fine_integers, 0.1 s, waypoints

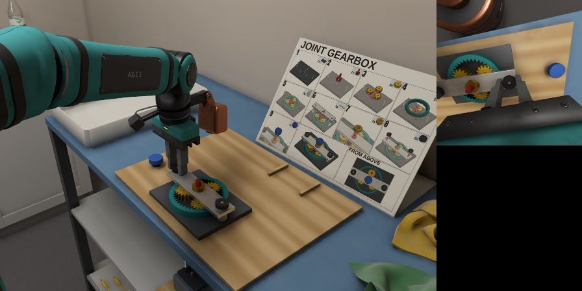R 549 125 67, -1 0 -100, 22 98 0, 27. Camera -35 -408 591, 70 50 -51, 58 -81 -1
54930,12494,6739,-3488,-31134,62,2694

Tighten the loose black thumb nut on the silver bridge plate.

54931,12539,6766,-17921,-25788,154,1717
